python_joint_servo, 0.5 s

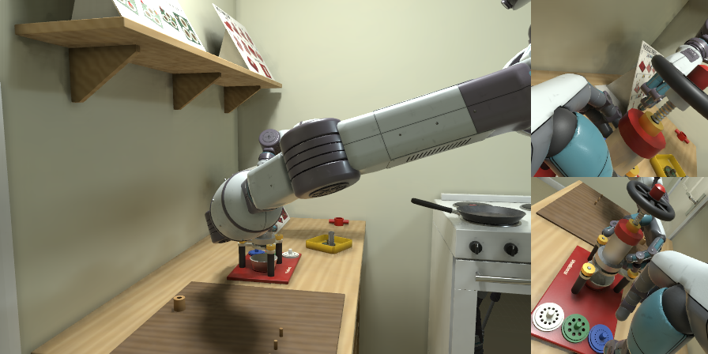R joints 91 38 -78 50 117 -80 -87, 836 -313 167, 0 0 -100, -5 100 0, 15, tips 22 33 153, 23 83 155, 9 54 93. L joints 90 23 -104 63 2 36 147, 778 -127 150, -47 -81 -34, -87 50 1, 67, tips 21 -14 153, 34 -102 154, 9 -102 155. Torso joints 525. Base. Camera 282 1089 457, 37 -92 -12, -93 -37 -1
right.servo_j([1.593, 0.661, -1.363, 0.867, 2.036, -1.404, -1.512])
right.gripper.move(0.015)
right.move_thumb(0.022, 0.033, 0.153)
right.move_index(0.023, 0.083, 0.155)
right.move_middle(0.009, 0.054, 0.093)
left.servo_j([1.565, 0.401, -1.818, 1.106, 0.034, 0.632, 2.567])
left.gripper.move(0.067)
left.move_thumb(0.021, -0.014, 0.153)
left.move_index(0.034, -0.102, 0.154)
left.move_middle(0.009, -0.102, 0.155)
torso.move(0.525)
base.move(0.000, 0.000, 0.000)

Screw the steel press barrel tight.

right.move_index(0.023, 0.084, 0.155)
left.servo_j([1.429, 0.536, -1.631, 1.426, 0.096, 0.108, 2.466])
left.gripper.move(0.068)
left.move_thumb(0.021, -0.015, 0.153)
